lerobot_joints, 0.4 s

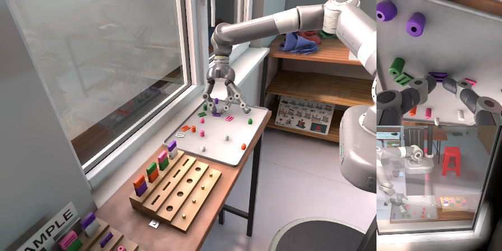R joints 70 75 80 92 156 -90 33, 587 -133 31, -6 42 -91, -99 -13 0, 9, tips 0 -17 176, 30 117 164, 0 15 178, -30 116 164. Torso joints 729. Camera 271 692 552, 40 -72 -56, -90 -44 -8
{"j1.pos": 70.3, "j2.pos": 75.3, "j3.pos": 79.5, "j4.pos": 92.4, "j5.pos": 156.2, "j6.pos": -89.7, "j7.pos": 32.6, "grip.pos": 6, "thumb_x.pos": 0.0, "thumb_y.pos": -16.9, "thumb_z.pos": 176.0, "index_x.pos": 30.3, "index_y.pos": 116.6, "index_z.pos": 163.6, "middle_x.pos": 0.0, "middle_y.pos": 15.1, "middle_z.pos": 178.4, "ring_x.pos": -30.3, "ring_y.pos": 116.3, "ring_z.pos": 163.9, "t1.pos": 728.9}

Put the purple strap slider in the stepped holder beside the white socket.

{"j1.pos": 70.5, "j2.pos": 72.8, "j3.pos": 81.1, "j4.pos": 92.4, "j5.pos": 159.1, "j6.pos": -91.7, "j7.pos": 33.6, "grip.pos": 0, "thumb_x.pos": 0.0, "thumb_y.pos": -14.7, "thumb_z.pos": 175.1, "index_x.pos": 30.3, "index_y.pos": 115.5, "index_z.pos": 164.6, "middle_x.pos": 0.0, "middle_y.pos": 11.8, "middle_z.pos": 176.8, "ring_x.pos": -30.3, "ring_y.pos": 116.0, "ring_z.pos": 164.0, "t1.pos": 730.8}
